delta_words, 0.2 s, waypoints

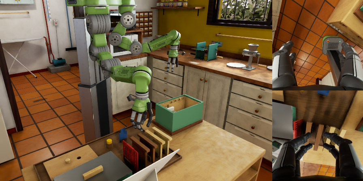R 21 540 875, 0 100 0, 64 0 77, 32, tips 18 -24 147, 18 24 147, -18 24 147, -18 -24 146. L 288 469 1630, 0 100 0, -40 0 -92, 126, tips 18 74 147, 18 -74 147, -18 -74 147, -18 74 147. Base. Camera 725, -1 38 93, 100 1 0

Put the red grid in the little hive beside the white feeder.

R left 21 near 33 cw 8 open 1t500500500i500500500m500500500r500500500 L right 0 B500500500
